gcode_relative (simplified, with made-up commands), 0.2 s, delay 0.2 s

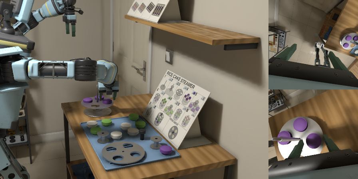R 543 -138 92, 14 48 -87, 96 -29 0, 69. L 481 310 403, 0 0 -100, 0 -100 0, 110. Base. Camera -163 -1718 725, 46 83 -32, 88 -48 2

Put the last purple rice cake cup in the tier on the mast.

T1 G91 G1 X3.8 Y-35.6 Z3.0 A0.0 B0.0 C-7.5 S68.8
